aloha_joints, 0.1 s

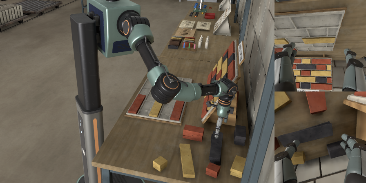R joints -10 58 94 62 -77 -35, 403 -502 968, 8 8 -99, 79 60 11, 113, tips 0 -66 145, 12 65 147, -12 65 147. L joints -16 47 123 59 -69 -116, 422 270 1033, 36 -40 -85, 74 67 0, 126, tips 0 75 145, 12 -74 147, -12 -74 147. Torso joints 880. Base. Camera -455 -1370 1791, 37 79 -48, 91 -42 0
[-0.271, 0.813, 2.151, 1.022, -1.200, -2.023, 1.00, 0.000, 0.075, 0.145, 0.012, -0.074, 0.147, -0.012, -0.074, 0.147, -0.168, 1.020, 1.634, 1.085, -1.352, -0.607, 0.90, 0.000, -0.066, 0.145, 0.012, 0.065, 0.147, -0.012, 0.065, 0.147, 0.880, 0.000, 0.000, 0.000]

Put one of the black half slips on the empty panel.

[-0.271, 0.812, 2.150, 1.022, -1.200, -2.024, 1.00, 0.000, 0.075, 0.145, 0.012, -0.074, 0.147, -0.012, -0.074, 0.147, 0.003, 0.960, 1.418, 1.134, -1.355, -0.870, 0.90, 0.000, -0.066, 0.146, 0.012, 0.064, 0.147, -0.012, 0.065, 0.147, 0.880, 0.000, 0.000, 0.000]
